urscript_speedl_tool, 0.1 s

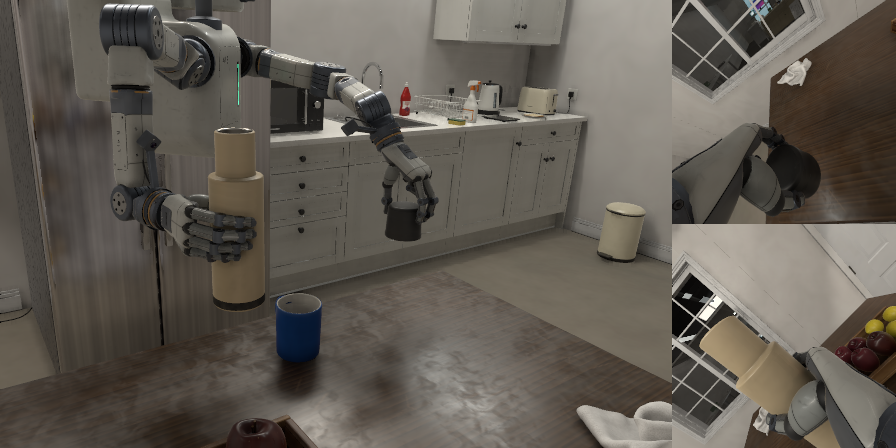R -112 257 762, 100 5 1, 1 -6 -100, 54, tips 15 13 124, 21 83 125, 4 81 125, -13 84 121, -28 89 109. L 154 341 1094, 0 100 0, -78 0 63, 64, tips 17 -8 125, 24 -87 125, 7 -87 125, -10 -43 56, -22 -42 51. Camera 539, 1 32 95, 100 -4 0

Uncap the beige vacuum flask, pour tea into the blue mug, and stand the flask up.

speedl(in_tool([-0.005, 0.021, -0.008, -0.03, 0.01, -0.04]), a=5) # right
rq_move(151) # right
set_thumb([0.000, 0.000, 0.000]) # right
set_index([0.000, 0.000, 0.000]) # right
set_middle([0.000, 0.000, 0.000]) # right
set_ring([0.000, 0.000, 0.000]) # right
set_little([0.000, 0.000, 0.000]) # right
speedl(in_tool([0.008, -0.013, 0.013, -0.02, 0.00, 0.08]), a=5) # left
rq_move(122) # left
set_thumb([0.000, 0.000, 0.000]) # left
set_index([0.000, 0.000, 0.000]) # left
set_middle([0.000, 0.000, 0.000]) # left
set_ring([0.000, 0.000, 0.000]) # left
set_little([0.000, 0.000, 0.000]) # left
